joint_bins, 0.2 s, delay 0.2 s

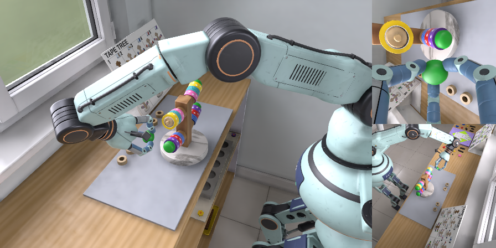R joints -32 56 54 -33 103 -20, 483 180 186, -24 -71 -66, 41 55 -73, 27, tips 0 -20 145, 19 10 146, -20 11 146. Torso joints 255. Base. Camera 147 674 708, 31 -71 -63, -92 -40 -1

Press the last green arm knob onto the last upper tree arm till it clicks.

121 125 140 114 133 115 22 128 128 128 128 128 128 128 128 128 128 128 128 128
